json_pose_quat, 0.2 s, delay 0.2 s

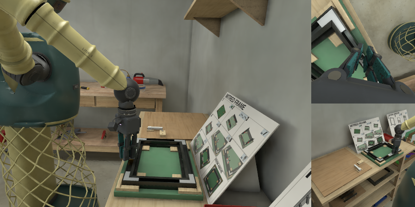R 628 -431 932, 0 0 -100, -75 66 0, 13. Camera 814 -1078 1294, -13 96 -25, 99 14 3
{"arm": {"position": [0.628, -0.431, 0.932], "rotation": [0.002, -0.410, 0.912, 0.000], "gripper": 0.013}}

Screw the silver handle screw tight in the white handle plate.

{"arm": {"position": [0.632, -0.434, 0.931], "rotation": [-0.001, -0.519, 0.855, 0.000]}}
